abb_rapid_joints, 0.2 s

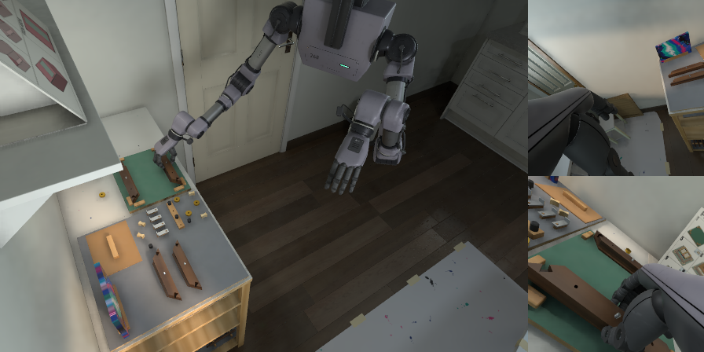R joints 5 25 67 7 -38 31, 481 -532 44, 4 -1 -100, 87 -49 4, 26, tips 16 26 124, 22 67 125, 5 67 125, -12 43 55, -28 40 51. L joints 35 16 118 -162 115 -172, 520 209 436, 0 0 -100, -100 0 0, 96, tips 15 12 123, 26 -105 124, 5 -106 125, -16 -106 122, -40 -102 103. Torso joints 709. Base. Camera 1244 280 1142, -62 -27 -73, -47 88 8
T_ROB_R: MoveAbsJ [4.8,25.4,67.5,7.5,-38.4,30.6], vmax, fine, tool0;
T_ROB_R: g_MoveTo 25.6;
T_ROB_R: Set_thumb [15.6,26.1,123.9];
T_ROB_R: Set_index [22.2,66.8,125.1];
T_ROB_R: Set_middle [5.0,66.7,125.1];
T_ROB_R: Set_ring [-11.8,43.0,55.5];
T_ROB_R: Set_little [-27.8,40.4,50.8];
T_ROB_L: MoveAbsJ [35.0,16.2,118.3,-162.0,115.1,-171.6], vmax, fine, tool0;
T_ROB_L: g_MoveTo 96.0;
T_ROB_L: Set_thumb [15.0,12.0,123.1];
T_ROB_L: Set_index [25.9,-105.4,124.4];
T_ROB_L: Set_middle [5.0,-106.2,125.3];
T_ROB_L: Set_ring [-16.1,-106.3,121.7];
T_ROB_L: Set_little [-39.7,-102.0,103.2];
Set_torso [709.4];
Set_base [0.0,0.0,0.0];

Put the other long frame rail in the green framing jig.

T_ROB_R: MoveAbsJ [5.2,24.6,66.5,5.3,-38.3,31.0], vmax, fine, tool0;
T_ROB_R: g_MoveTo 10.8;
T_ROB_R: Set_thumb [20.5,63.1,107.9];
T_ROB_R: Set_index [20.2,46.7,118.2];
T_ROB_R: Set_middle [5.0,48.8,117.8];
T_ROB_R: Set_ring [-11.7,43.0,55.4];
T_ROB_R: Set_little [-27.6,40.5,50.8];
